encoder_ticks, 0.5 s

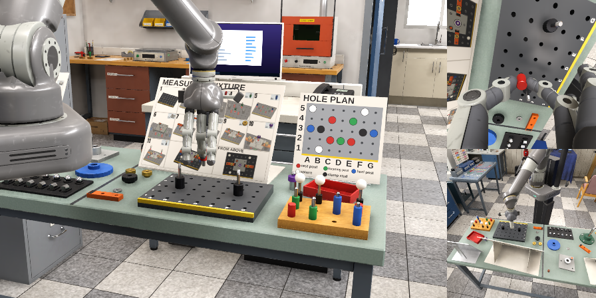R joints -57 38 -38 112 20 50 108, 507 204 103, -2 -3 -100, -53 -85 4, 12, tips 0 -18 175, 30 100 174, 0 17 178, -30 95 176. Torso joints 862. Base. Camera -22 -921 440, 45 86 -26, 89 -46 1
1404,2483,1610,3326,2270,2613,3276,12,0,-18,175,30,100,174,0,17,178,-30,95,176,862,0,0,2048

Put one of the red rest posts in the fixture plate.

1422,2538,1659,3324,2335,2551,3264,0,0,-4,169,30,100,174,0,-6,168,-30,95,176,862,0,0,2048
